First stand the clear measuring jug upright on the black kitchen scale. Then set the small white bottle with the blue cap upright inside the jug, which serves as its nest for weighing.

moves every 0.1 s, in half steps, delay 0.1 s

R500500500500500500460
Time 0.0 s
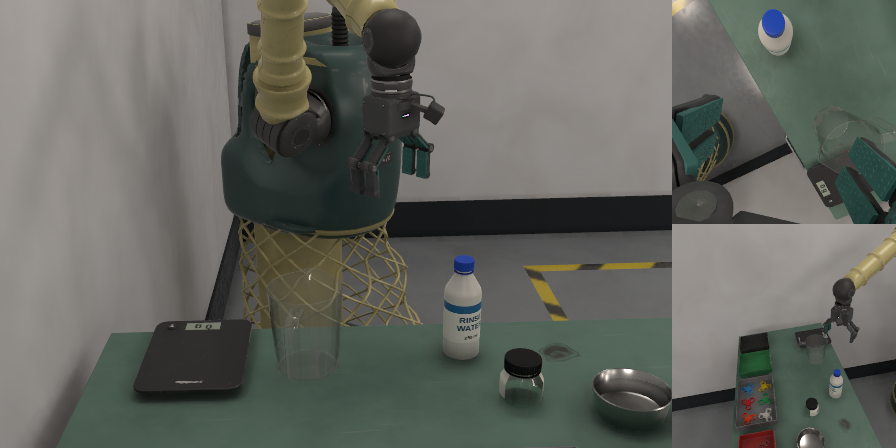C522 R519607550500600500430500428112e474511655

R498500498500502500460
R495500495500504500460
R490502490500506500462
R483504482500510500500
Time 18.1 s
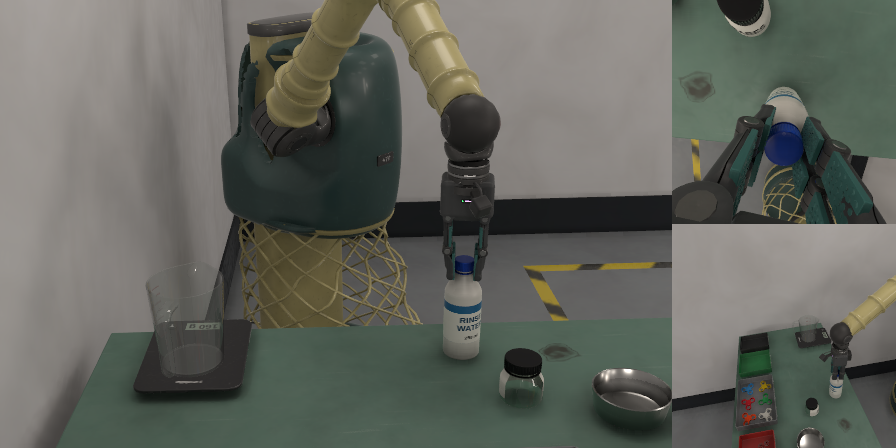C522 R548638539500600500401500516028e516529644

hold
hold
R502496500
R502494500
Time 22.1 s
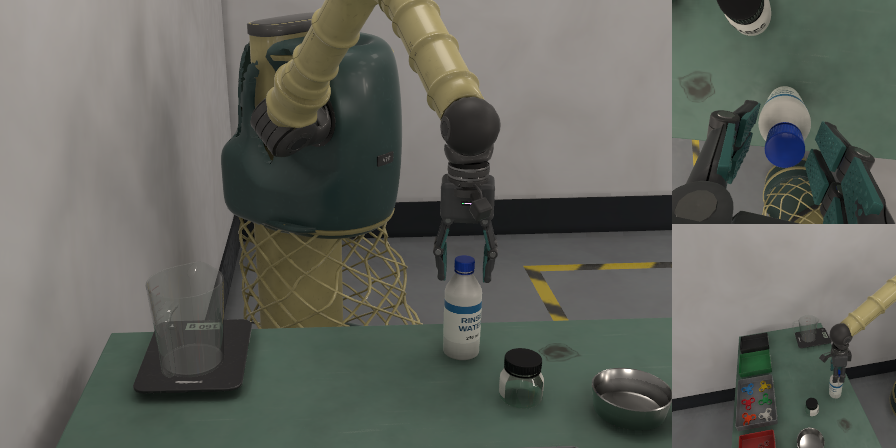C522 R548639539500600500401500517057e516530644

hold
hold
R500500500500500500460
R500500500500500500460
R500498502500500500460
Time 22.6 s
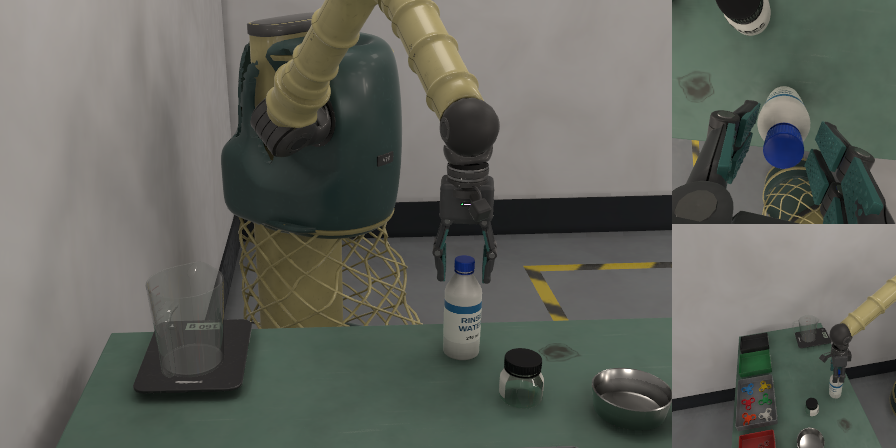C522 R548639539500600500401500517049e516530644

R502498502500500500461
hold
hold
R500504500
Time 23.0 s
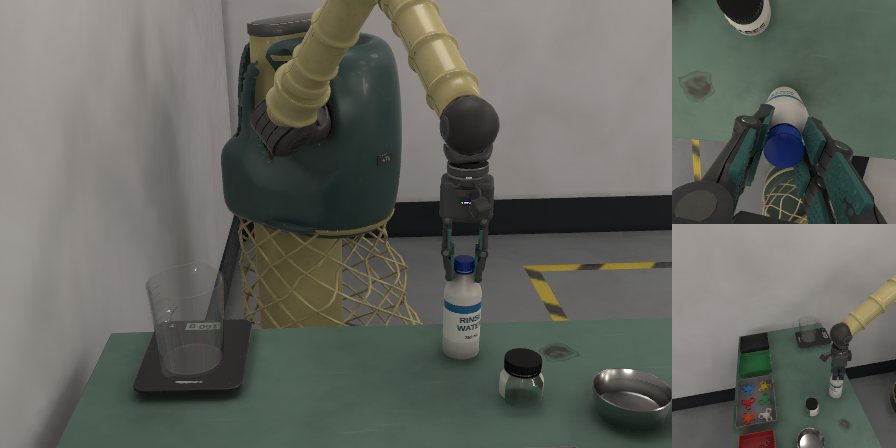C522 R548638540500600500401500517031e516530644

hold
hold
hold
R502502500
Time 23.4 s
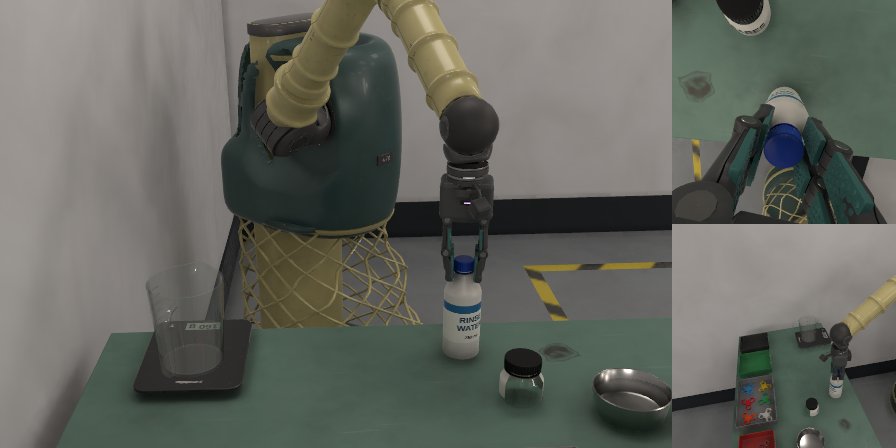C522 R548638539500600500401500516031e516530644

R502500500
R500498502
R500496502
R500494502
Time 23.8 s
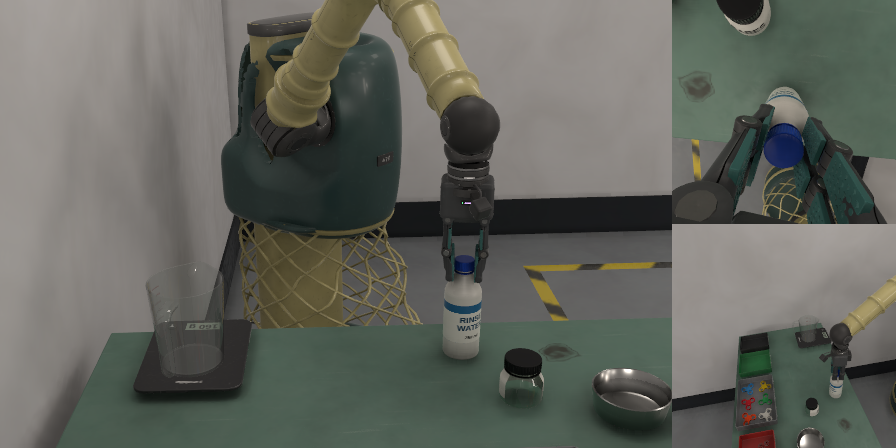C522 R548638539500600500401500517031e516530644

R502496500
R502494500
R502492500
R500490502
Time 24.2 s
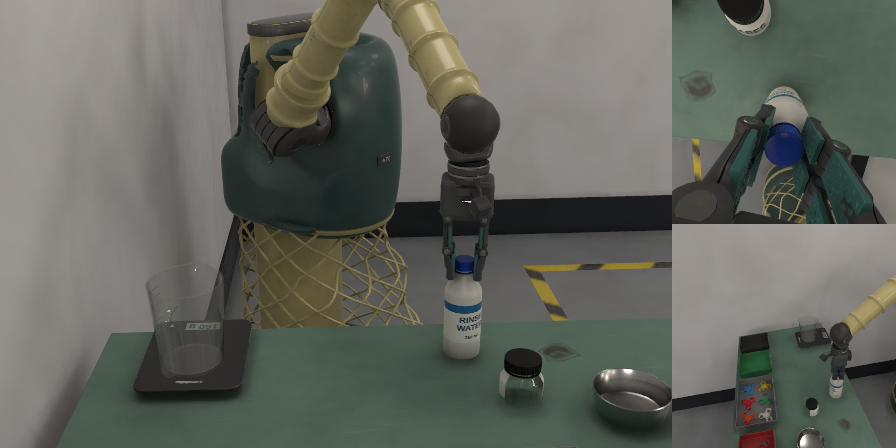C522 R548638540500600500401500517029e516529644

R500492502
R500494500
R500494500
R500494500
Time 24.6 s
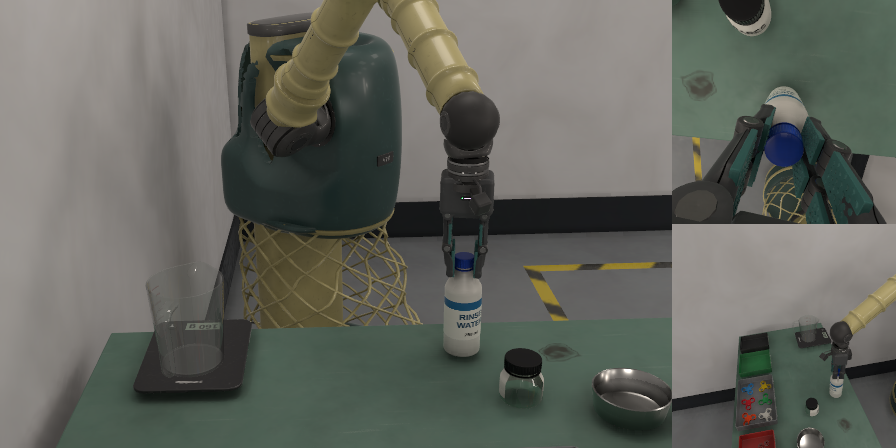C522 R548636540500600500401500517029e516529645

hold
hold
hold
hold
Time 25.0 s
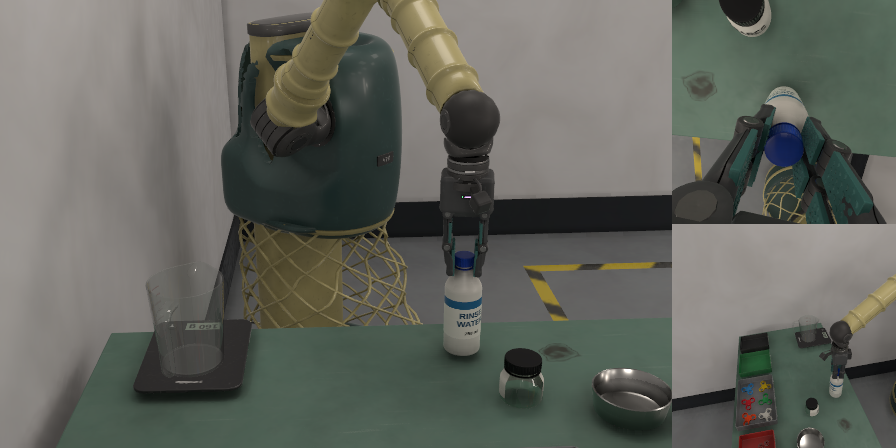C522 R548636539500600500401500517029e516529645

hold
hold
hold
hold
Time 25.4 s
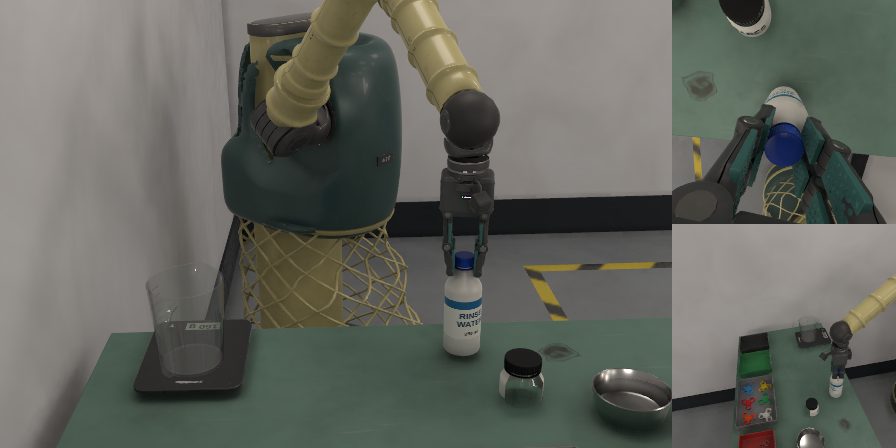C522 R548636539500600500401500517029e516529645

hold
hold
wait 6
R500494502
R500490502
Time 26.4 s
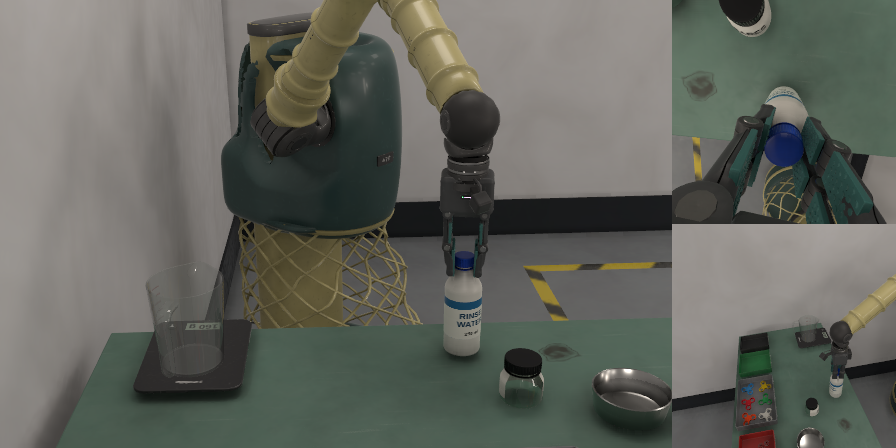C522 R548636539500600500401500517029e516529645

R500486502
R502484502
R500480502
R498478502
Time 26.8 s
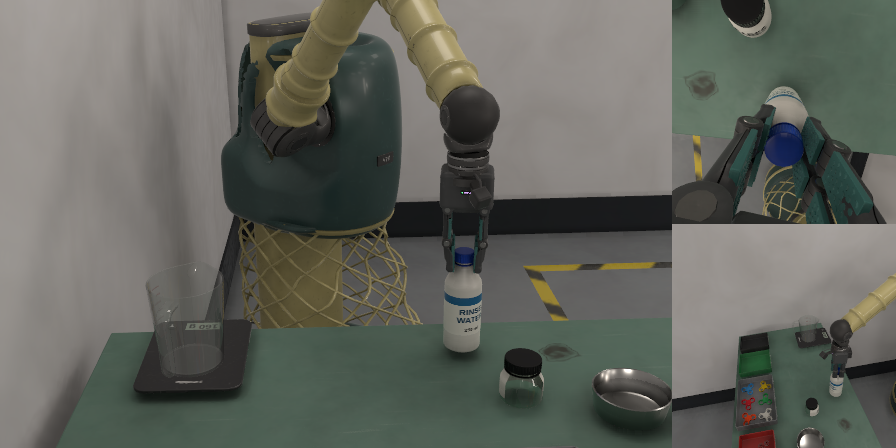C522 R548634540500600500401500517029e515528645

R496478501
R494478501
R492478500
R490478500
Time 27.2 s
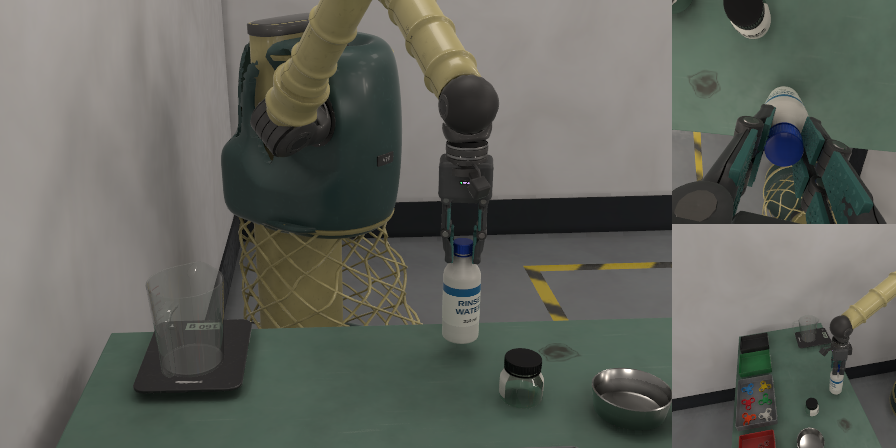C522 R547630539500600500401500517029e514527646

R490482500
R492486500
R494490501
R496492499
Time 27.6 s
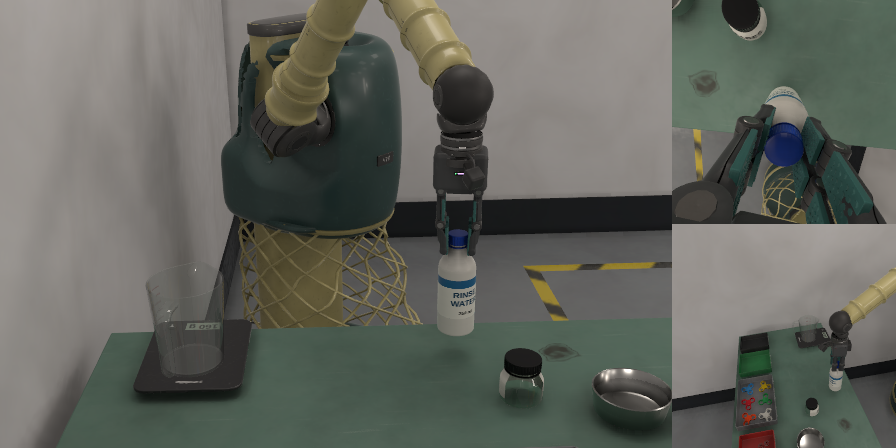C522 R545626539500600500401500517029e512525647

R498494500
hold
hold
R498496502
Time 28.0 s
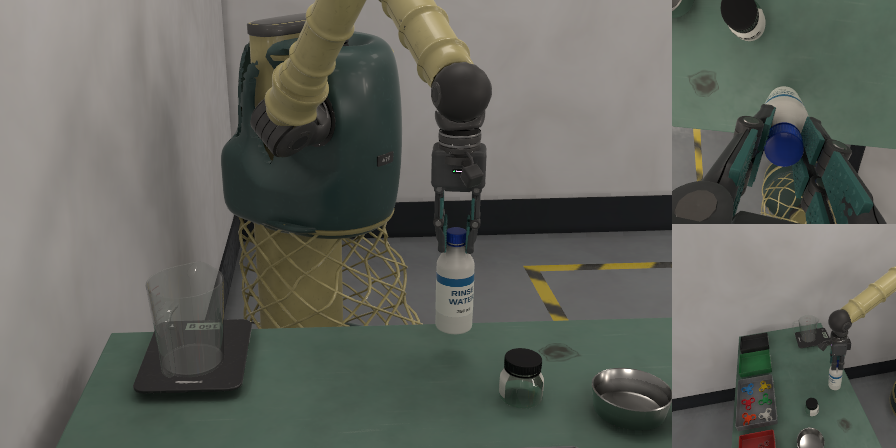C522 R545626539500600500401500517029e512525647

hold
R494494501
R490494500
R485492501
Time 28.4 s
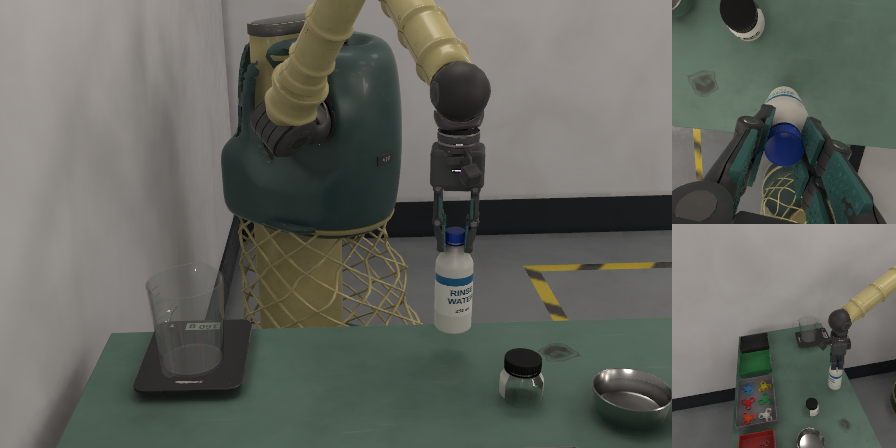C522 R544625539500600500401500517029e511525647

R484492501
R482490500
R480488498
R476486497
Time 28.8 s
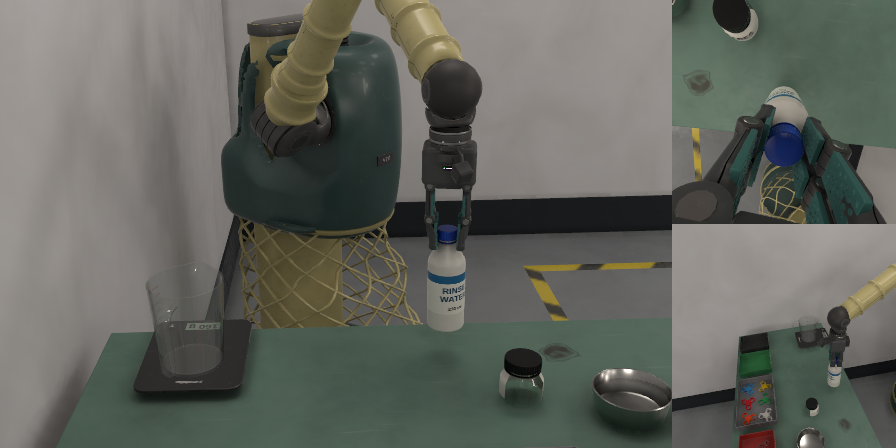C522 R540624539500600500401500517029e510524647

R474486499
R472486498
R472486498
R470484498
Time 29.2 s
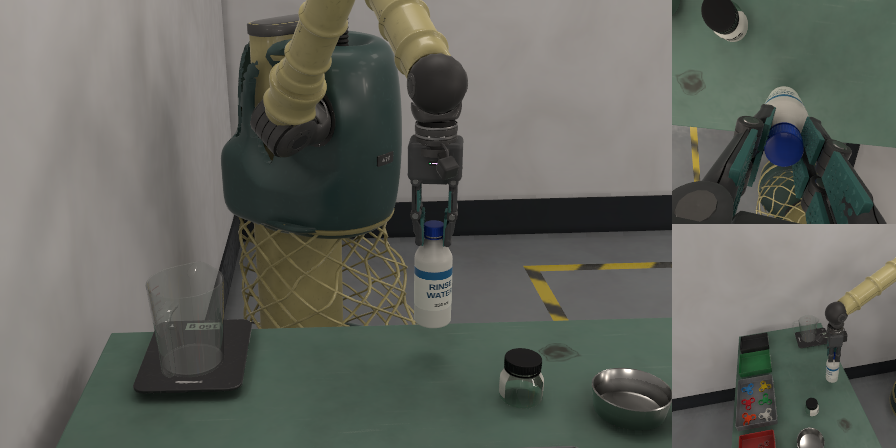C522 R534621538500600500401500517029e505522648

R467482499
R465480499
R465482499
R465482499
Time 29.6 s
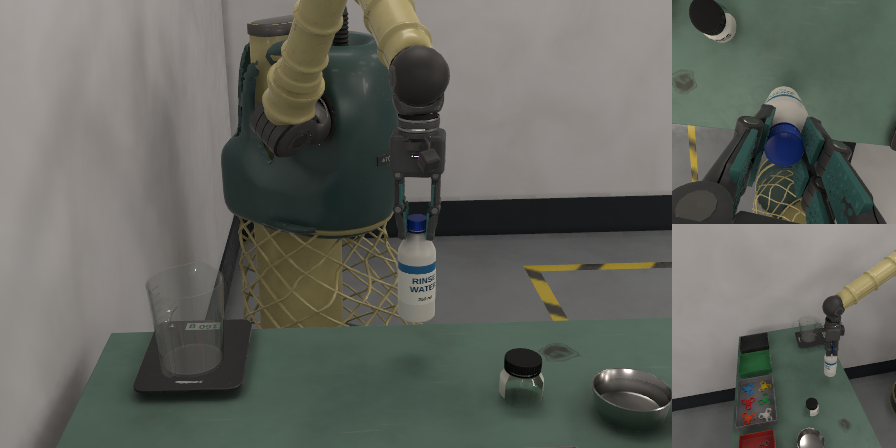C522 R527618537500600500401500517029e501520648

R465482499
R465482499
R464484499
R462484498
